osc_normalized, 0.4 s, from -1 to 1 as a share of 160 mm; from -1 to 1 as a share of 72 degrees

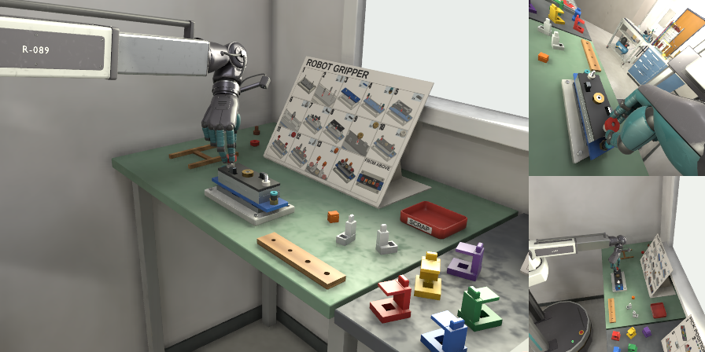R 639 -145 99, 1 -4 -100, -90 -43 1, 19, tips 15 29 122, 23 63 123, 6 62 123, -8 29 64, -17 31 57. Base. Camera -277 -894 529, 75 54 -38, 58 -81 0

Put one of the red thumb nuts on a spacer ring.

[0.007, -0.005, 0.031, 0.022, -0.003, 0.006, 0.89, -0.014, -0.091, 0.032, 0.011, 0.065, 0.018, 0.000, 0.023, 0.010, 0.000, 0.000, 0.000, 0.000, 0.000, 0.000, 0.000, 0.000, 0.000]
